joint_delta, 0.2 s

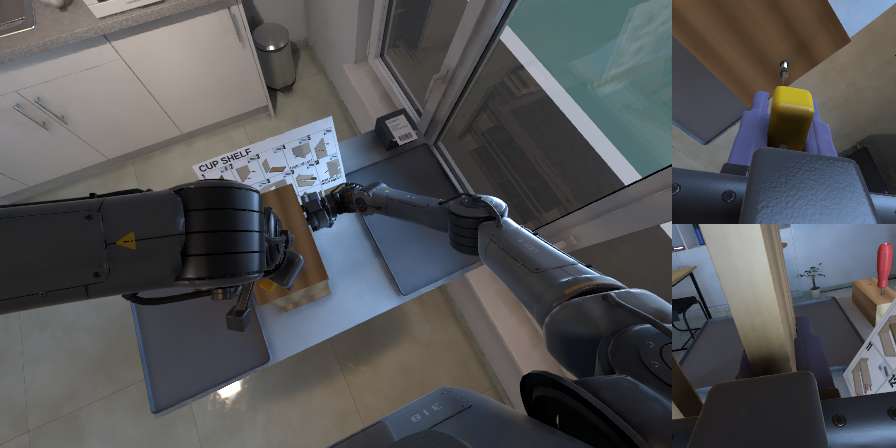R joints 42 19 -84 46 -7 63 37, 506 10 220, 3 100 2, 100 -3 0, 20. L joints 117 14 -110 126 -64 14 149, 331 33 447, 0 0 -100, -78 -63 0, 26. Torso joints 659. Base. Camera 209 -21 964, 30 -13 -94, -40 -92 0

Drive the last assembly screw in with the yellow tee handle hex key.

R504502495504497495500480 L497498498499501496500474
